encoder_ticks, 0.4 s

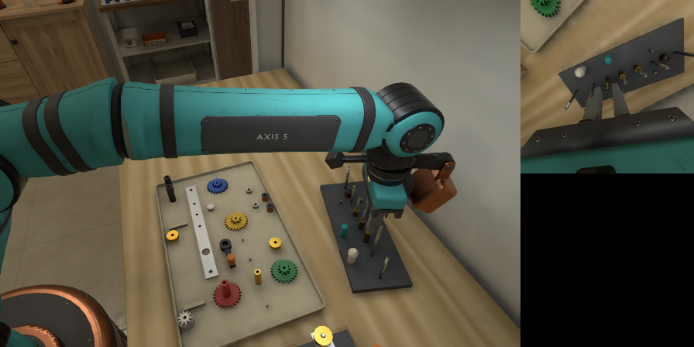R joints 1 28 70 0 82 14, 930 -10 883, 0 0 -100, 25 97 0, 18. Camera 674 -363 1381, 10 72 -69, 98 -18 -4
2056,2363,2849,2051,2977,2207,18

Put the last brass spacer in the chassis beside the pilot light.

2067,2268,2948,2051,2975,2202,23
